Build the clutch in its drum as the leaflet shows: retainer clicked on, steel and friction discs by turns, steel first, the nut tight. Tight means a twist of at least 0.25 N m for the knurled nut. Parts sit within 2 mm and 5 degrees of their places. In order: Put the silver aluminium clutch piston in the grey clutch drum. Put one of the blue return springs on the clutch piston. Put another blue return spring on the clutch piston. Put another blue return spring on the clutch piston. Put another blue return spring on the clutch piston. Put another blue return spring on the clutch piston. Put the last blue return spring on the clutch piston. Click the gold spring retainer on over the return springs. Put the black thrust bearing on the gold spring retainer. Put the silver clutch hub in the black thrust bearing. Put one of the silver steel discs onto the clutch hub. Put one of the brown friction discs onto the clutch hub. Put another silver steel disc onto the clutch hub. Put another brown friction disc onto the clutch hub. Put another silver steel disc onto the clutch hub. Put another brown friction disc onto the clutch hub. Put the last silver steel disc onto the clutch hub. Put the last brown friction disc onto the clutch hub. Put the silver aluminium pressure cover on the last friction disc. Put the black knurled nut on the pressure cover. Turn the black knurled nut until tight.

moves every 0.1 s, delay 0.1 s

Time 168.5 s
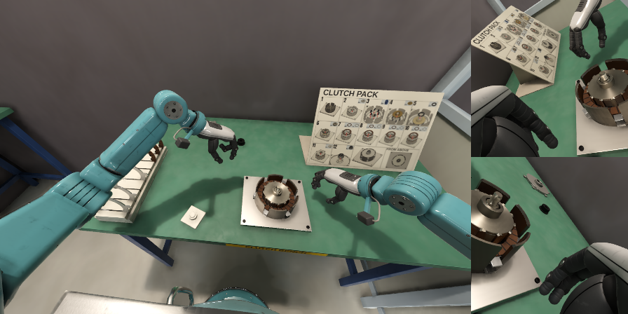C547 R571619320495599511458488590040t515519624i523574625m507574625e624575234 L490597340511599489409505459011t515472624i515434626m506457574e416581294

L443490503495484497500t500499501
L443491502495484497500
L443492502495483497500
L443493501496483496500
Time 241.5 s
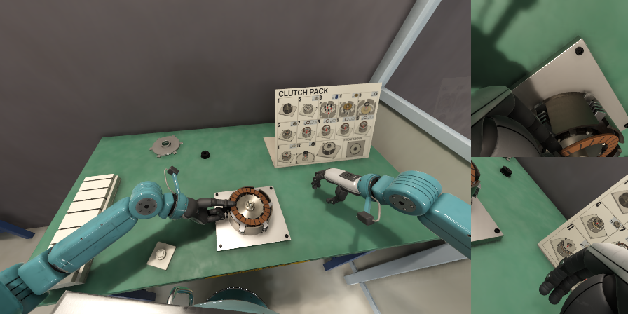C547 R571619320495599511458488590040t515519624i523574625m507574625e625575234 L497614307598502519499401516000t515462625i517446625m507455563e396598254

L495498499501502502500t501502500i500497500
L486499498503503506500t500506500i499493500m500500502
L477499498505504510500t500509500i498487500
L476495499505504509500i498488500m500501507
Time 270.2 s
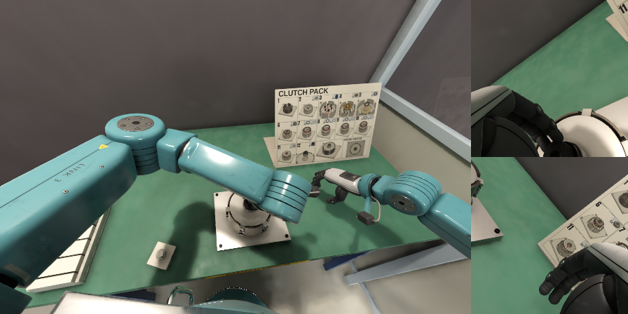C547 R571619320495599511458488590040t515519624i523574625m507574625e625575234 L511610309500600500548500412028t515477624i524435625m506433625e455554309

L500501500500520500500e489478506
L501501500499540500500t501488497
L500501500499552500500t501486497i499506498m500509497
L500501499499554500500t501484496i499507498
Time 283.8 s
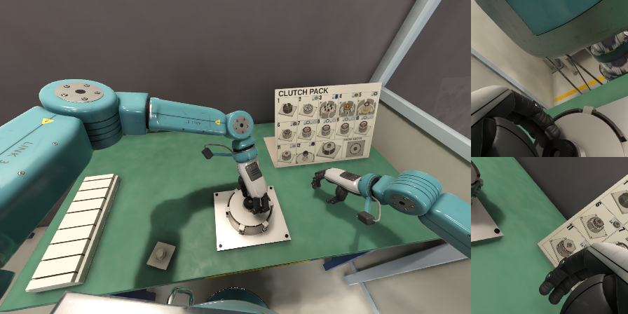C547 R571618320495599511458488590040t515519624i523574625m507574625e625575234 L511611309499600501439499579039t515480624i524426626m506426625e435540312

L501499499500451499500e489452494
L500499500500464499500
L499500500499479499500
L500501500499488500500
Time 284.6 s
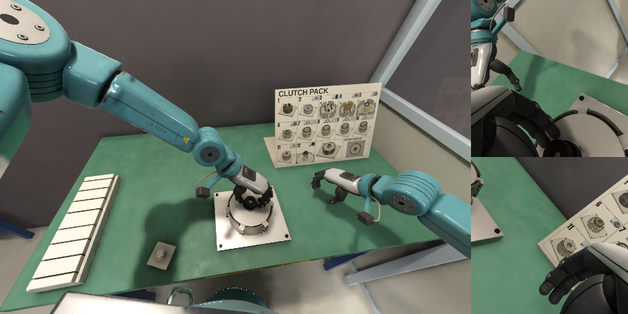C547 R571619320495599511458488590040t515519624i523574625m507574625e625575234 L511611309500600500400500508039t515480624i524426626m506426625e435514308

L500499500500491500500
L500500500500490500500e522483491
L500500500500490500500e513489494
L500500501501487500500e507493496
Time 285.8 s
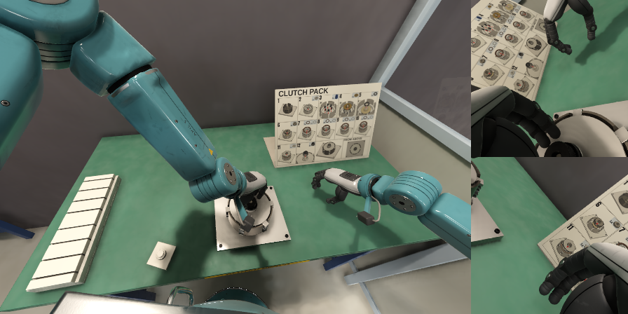C547 R571619320495599511458488590040t515519624i523574625m507574625e625575234 L512610309501600500437501422039t515480624i523426626m506426625e453505303

L499500500500446500500e504562518
L500500500500446500500e510564512
L500501500500446500500e512567506
L500501500500456500500e512558500
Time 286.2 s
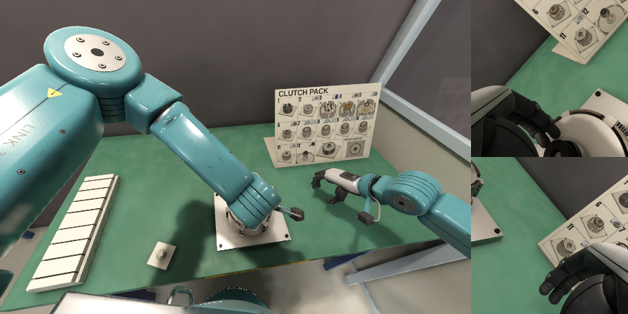C547 R571619320495599511458488590040t515519624i523574625m507574625e625575234 L511610309500600500509500400039t515480624i523426626m506426625e455527310

L500501500500476500500
L500501501501492500500
hold
hold
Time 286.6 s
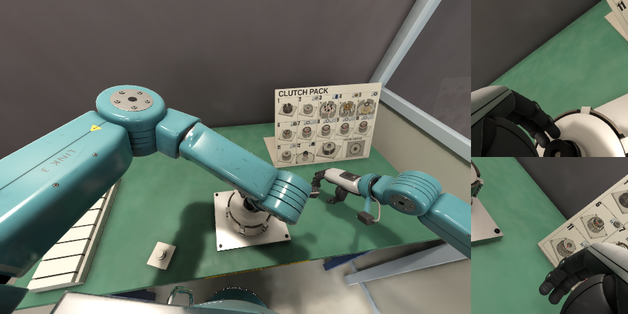C547 R571619320495599511458488590040t515519624i523574625m507574625e625575234 L511610309500600500548500412039t515480624i523426626m506426625e458542310

hold
hold
Lt500495500i500506500m500505500
hold
Lt500495500i500506500m500505500
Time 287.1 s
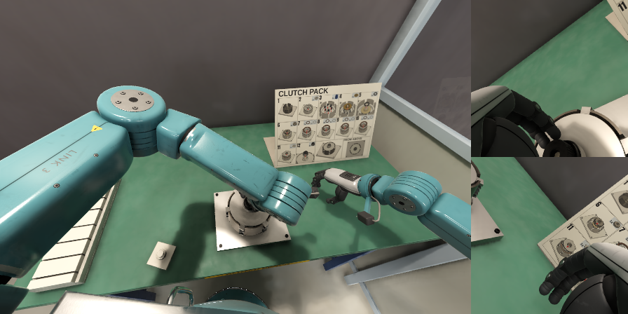C547 R571619320495599511458488590040t515519624i523574625m507574625e625575234 L511611309500600500548500412034t515478624i524429626m506429625e458542310

Lt500501500i500506500m500505500
Li500504500m500505500
Lt500498499i500502499m501500500
Lt501491499i500503499m500501499
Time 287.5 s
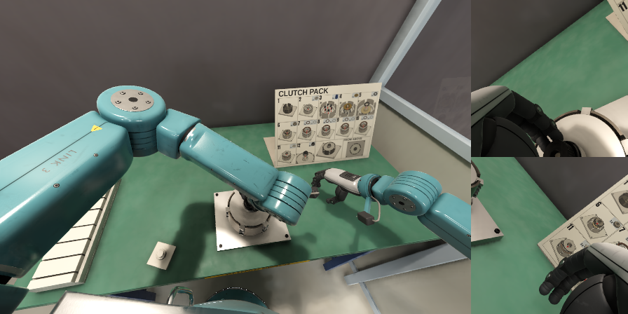C547 R571619320495599511458488590040t515519624i523574625m507574625e625575234 L511610309500600500548500412030t515479625i524434626m506433626e458542310

Lt502485497i499506498m500504498
Lt502482496i499508498m499507498
Li499509498m499508497
L500500500500510500500
L500500500500530500500
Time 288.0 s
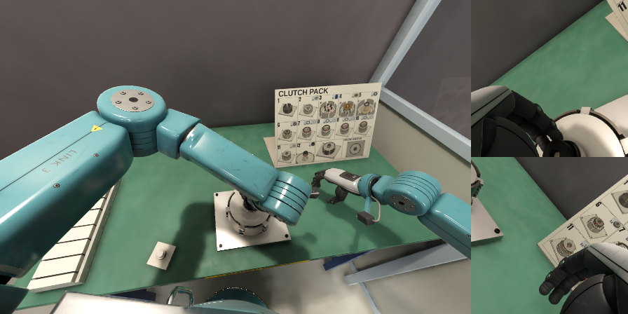C547 R571619320495599511458488590040t515519624i523574625m507574625e625575234 L511611309500600500548500412027t515476624i524434626m506432625e458542310

L501500500499547499500t501484496
L500500500499554500500e460479505
L500500500500555500500
L500500500500554500500e454480500
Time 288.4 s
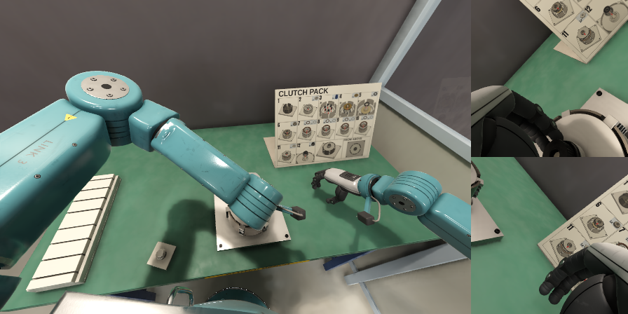C547 R571619320495599511458488590040t515519624i523574625m507574625e625575234 L511611309500600500492500400027t515476624i524434626m506433625e447536312

L500500499499554500500
L500500499499554500500e466477494
L500501499499553500500
L499501499499549500500
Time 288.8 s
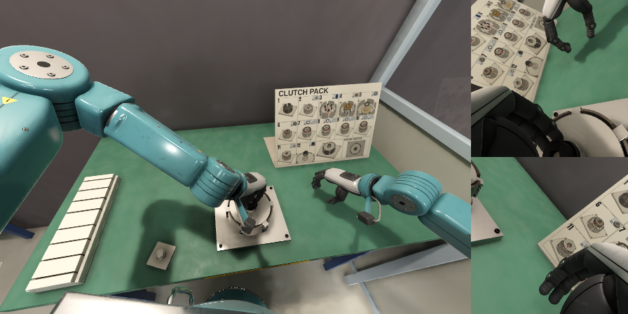C547 R571619320495599511458488590040t515519624i523574625m507574625e625575234 L512611309500600500424500435027t515476624i524434626m506432625e431528311

L499501499499544500500
L500500500499534500500
L501500501500525500500
L501499501500520500500e534477490
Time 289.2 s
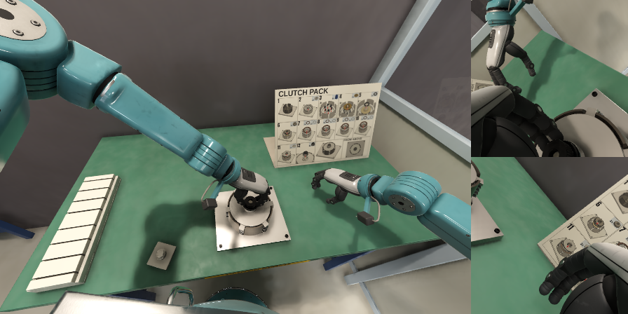C547 R571619320495599511458488590040t515519624i523574625m507574625e624575234 L511611309500600500400500492027t514476624i524434626m506432625e437512307

L500499501500519500500e519494496
L500500500500519501500e510500499
L500500500500526501500e510504501
L500500499500539500500e511514505
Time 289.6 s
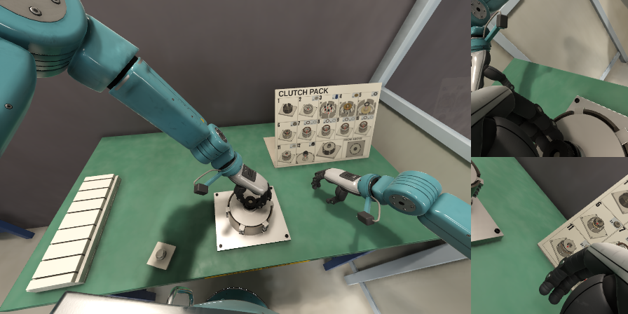C547 R571619320495599511458488590040t515519624i523574625m507574625e625575234 L511611309501600500402501521027t515476624i524434626m506433625e446506305

L500500499500550500500e510525509
L500500499500554500500e509534511
Re500498499 L500500500500554501500e511542511
L500500500500554501500e517546508
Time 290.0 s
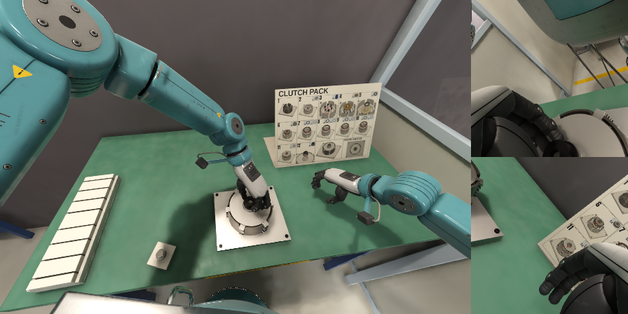C547 R571619320495599511458488590040t515519624i523574625m507574625e624575234 L511611309501600500436501576027t515476624i524435626m506433625e450516308

L499500500501555500500e521544504
L499500500501555500500e524539499
L499500501500554500500e527537495
L500500501500554500500e527534493
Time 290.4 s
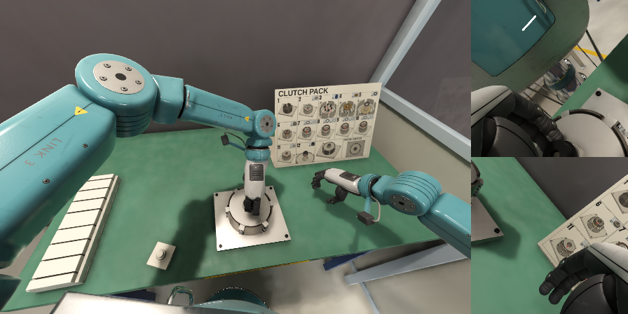C547 R571619320495599511458488590040t515519624i523574625m507574625e625575234 L511611309500600500509500600027t515476624i524435626m506433625e457534310

L500500501500544500500e520524493
L500500501501524500500
hold
hold
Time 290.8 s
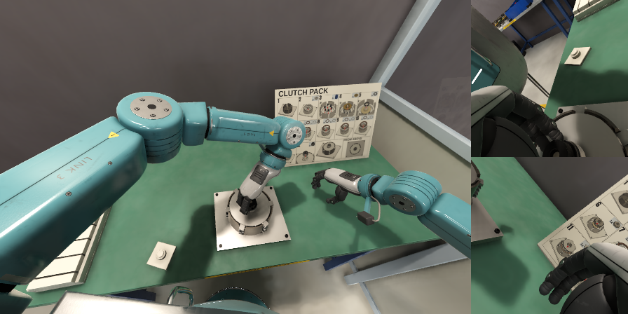C547 R571619320495599511458488590040t515519624i523574625m507574625e625575234 L511611309500600499563501578027t515476624i524434626m506432625e466544307

L500500500500498500500t501487497i499507498m500507498e498504501
L500500500500496500500t500495499i499503499m500503499e496507501
L500500500501494500500t500501500i500499500m500499500e495507501
L500500500501490500500i500499500m500499500e494508502
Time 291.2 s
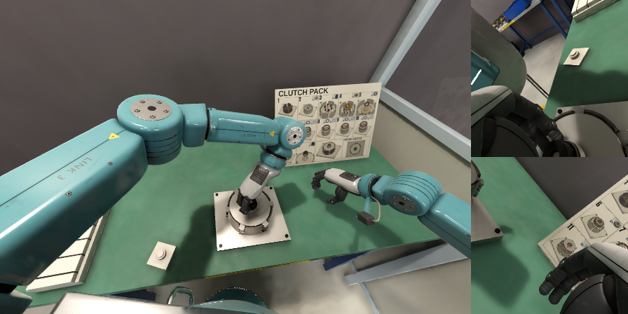C547 R571619320495599511458488590040t515519624i523574625m507574625e625575234 L511611309500600499562501579028t514476624i524434626m506432625e465545307

L500500500500476500500t501502500i500498500m500498500e483515504
L500501500500461500500t501502500i500498500m500497500
L500500500500453500500t501505500i500495500m500495500
L500500499500452499500t500503500i500493499m500497500
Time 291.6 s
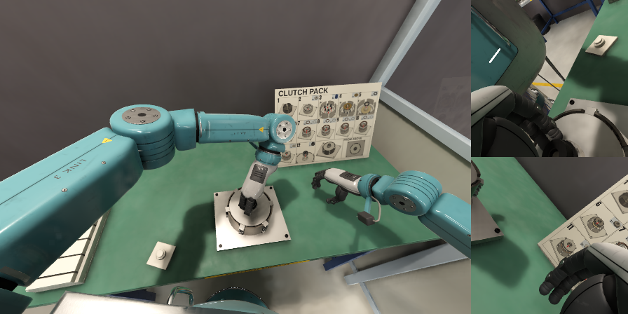C547 R571619320495599511458488590040t515519624i523574625m507574625e625575234 L511611309499600500533500594032t515478624i524432626m506430625e458550309

L500500499500452499500t500501500
L500500500500451500500t500499500i500498500
L501500500499451500500
L501500499499455499500i500501500
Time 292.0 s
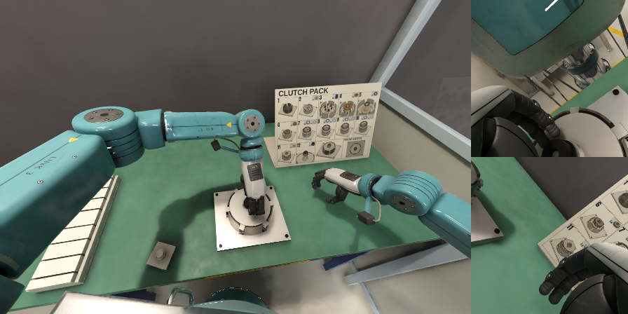C547 R571618320495599511458488590040t515519624i523574625m507574625e625575234 L511611309499600501464499593040t515481624i524425625m506427625e440551311

L500500499500471499500
L500499500500489499500
L500500500
hold
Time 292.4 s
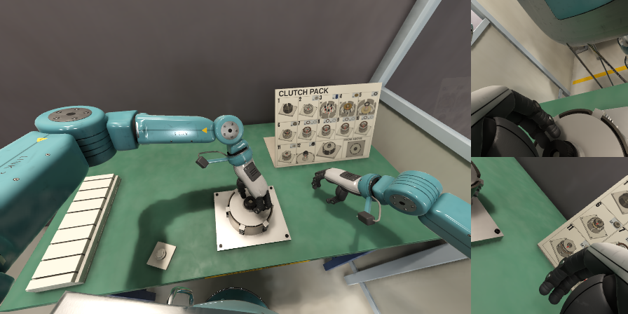C547 R571618320495599511458488590040t515519624i523574625m507574625e625575234 L511610309500600500428500570038t515480624i524426625m506427625e429550310

L500501499500500500500
L500500500
L500500500
Lt500495500i500505500m501505500
hold
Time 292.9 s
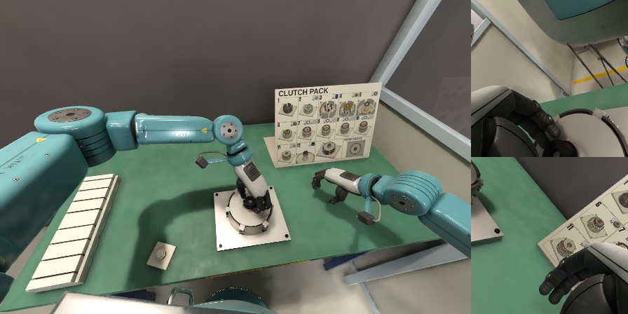C547 R571618320495599511458488590040t515519624i523574625m507574625e625575234 L511610309500600500428500570038t515480624i524426625m506427625e429551310

Li500505500m500505500
Lt500501500i500505500m500505500
Lm500501500
Li500502500
Lt501493499m500503499
Lt501487498i499504499m499506498
Li499505499m499507498
Li499506499m500508498
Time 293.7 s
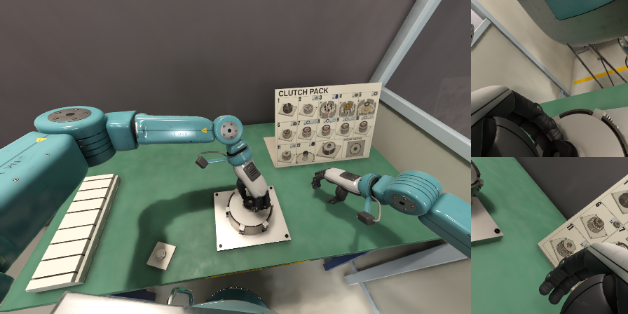C547 R571618320495599511458488590040t515519624i523574625m507574625e625575234 L511610309500600500428500570028t515476624i524433625m506432626e429551310

L500501500500511500500
L500501501500531500500m500508497
L499501501500546500500t500488497
L499501501500551500500t500486497i499506498m500509497
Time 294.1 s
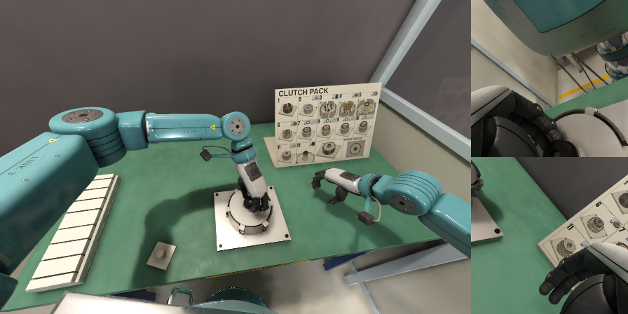C547 R571618320495599511458488590040t515519624i523574625m507574625e625575234 L511610309500600500450500587028t516476624i524434626m506432626e434551311

L499501501500552501500t500485497i499507498
L500501501501552501500t500484496m500510496
L500501501501552500500
L500501501501552500500
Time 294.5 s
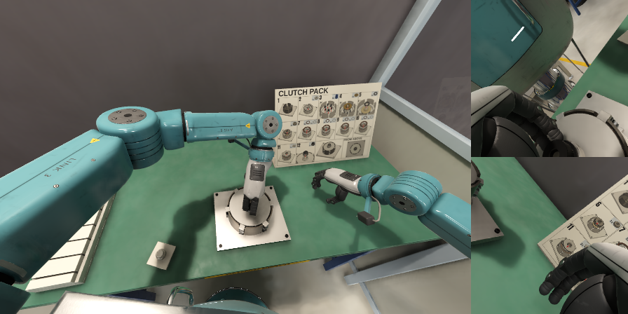C547 R571618320495599511458488590040t515519624i523574625m507574625e625575234 L511611309500600500522500598027t515475624i524434625m507432626e453551310

L500500501501541501500
L500500500501521501500
hold
Lt500489498i499505499m499508498
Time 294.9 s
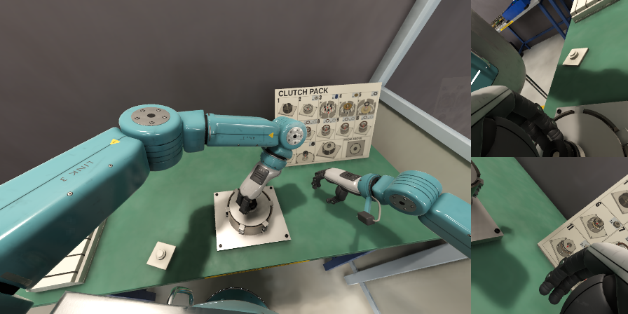C547 R571618320495599511458488590040t515519624i523574625m507574625e625575234 L511611309500600500563500577027t515475624i524434625m507432626e464549307

L500500500500500500500
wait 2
Le503490500
Le505479500
Lm500507497e508476500
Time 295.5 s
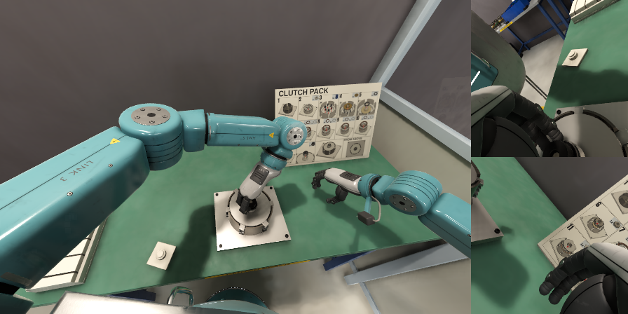C547 R571619320495599511458488590040t515519624i523574625m507574625e625575234 L511611309500600500564500577028t515476625i524434625m506433626e465547307

Le509475498
Lt501488497e510475496
Lt501489498i499504499e512477495
L500500500500499500500t500495499i499502499m500503499
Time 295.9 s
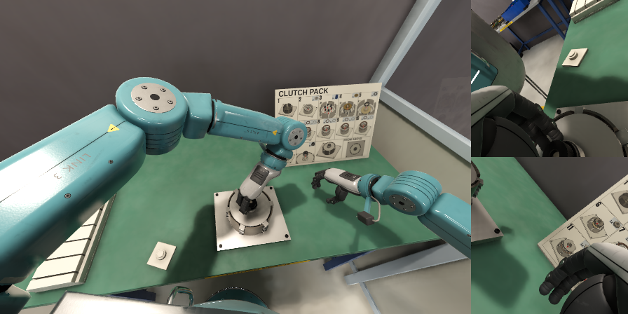C547 R571619320495599511458488590040t515519624i523574625m507574625e625575234 L511611309500600500564500577028t515476625i524434626m506432626e468537306

L500500500500497500500t500501500i500499500m500500501
L500500500500495500500m500499500
L501500500500493500500t500502500i500499500m500498500
L501501500500481500500t500502500i500498500m500497500e484514507
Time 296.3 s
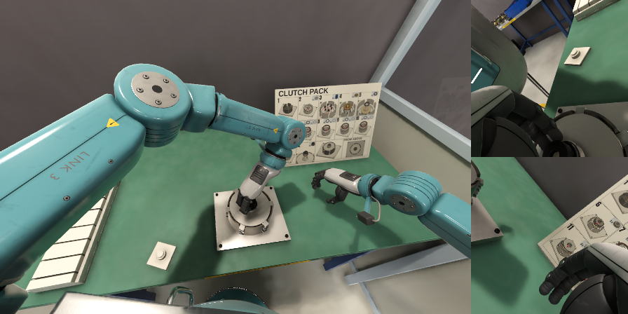C547 R571619320495599511458488590040t515519624i523574625m507574625e625575234 L511611309500600500560500580030t514478625i524433626m506432626e469534306

L500501500500462500500t500503500i500497500m500496500e465523513
L498501501500449500500i500493500m500496500
L499500500500444500500t501501500i500495500m500497499
L501499499500444500500
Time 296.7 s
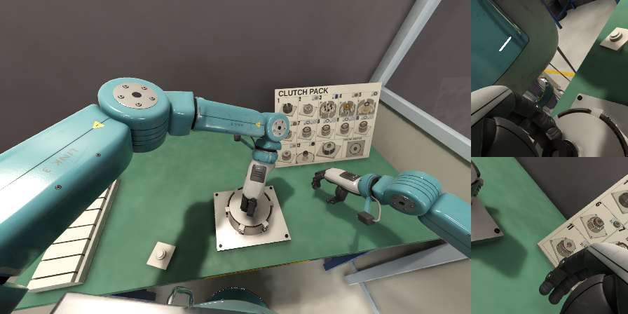C547 R571619320495599511458488590040t515519624i523574625m507574625e625575234 L511611309500600500518500598037t514480625i524429626m506427626e458539310

L501499500500444500500
L500500500500444499500
L500500500500444499500e459475497
L500500500500445499500
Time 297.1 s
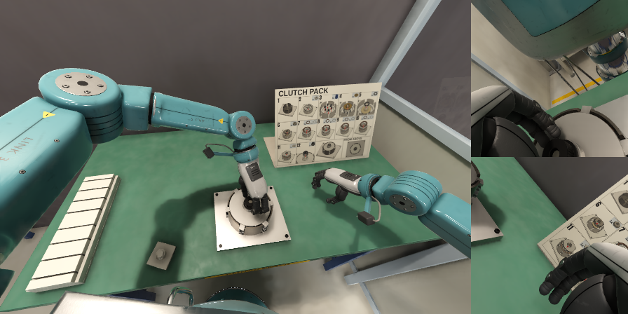C547 R571618320495599511458488590040t515519624i523574625m507574625e625575234 L511611309499600501441499581039t515480625i524426626m506426625e438536312

L501499499500446500500
L500499499500454499500
L500499500500467499500
L499500500500476499500
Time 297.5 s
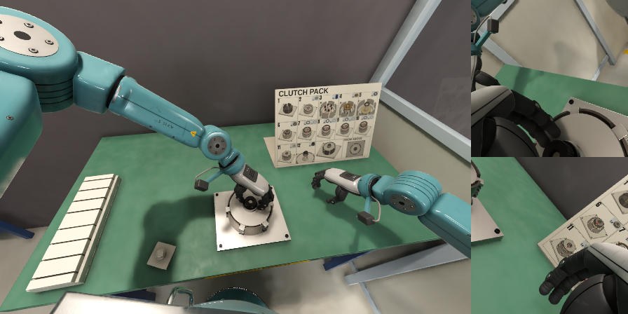C547 R571619320495599511458488590040t515519624i523574625m507574625e625575234 L512611309499600500402499519039t515480625i524426626m506426625e434517309

L500500500500480499500e529472488
L500499501500481500500e520483491
L500500501500480501500e515489493
L500500500500469500500e519489492
